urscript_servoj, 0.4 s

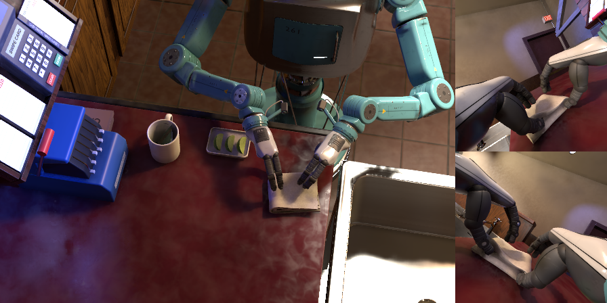R joints 74 24 -57 96 18 -51 55, 673 -22 36, 56 34 -75, 74 19 64, 48, tips 15 15 124, 21 78 125, 4 78 126. L joints 70 28 -50 101 26 -52 55, 655 48 38, 48 -45 -75, -80 12 -58, 35, tips 15 -22 124, 21 -72 125, 4 -72 125. Torso joints 263. Camera 1523 4 1612, -50 -9 -86, -17 99 0
servoj([1.2964, 0.4107, -0.9903, 1.6813, 0.3146, -0.8977, 0.9535]) # right
rq_move(128) # right
set_thumb([0.015, 0.015, 0.124]) # right
set_index([0.021, 0.078, 0.125]) # right
set_middle([0.004, 0.078, 0.126]) # right
servoj([1.2248, 0.4890, -0.8786, 1.7694, 0.4538, -0.9125, 0.9633]) # left
rq_move(162) # left
set_thumb([0.015, -0.022, 0.124]) # left
set_index([0.021, -0.072, 0.125]) # left
set_middle([0.004, -0.072, 0.125]) # left
set_torso([0.263])

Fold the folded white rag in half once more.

servoj([1.2935, 0.4110, -0.9913, 1.6804, 0.3118, -0.8949, 0.9538]) # right
rq_move(116) # right
set_thumb([0.013, 0.011, 0.125]) # right
set_middle([0.004, 0.078, 0.125]) # right
servoj([1.2313, 0.5158, -0.8681, 1.8556, 0.4649, -1.0134, 0.9868]) # left
rq_move(164) # left
set_index([0.021, -0.071, 0.125]) # left
set_middle([0.005, -0.072, 0.125]) # left
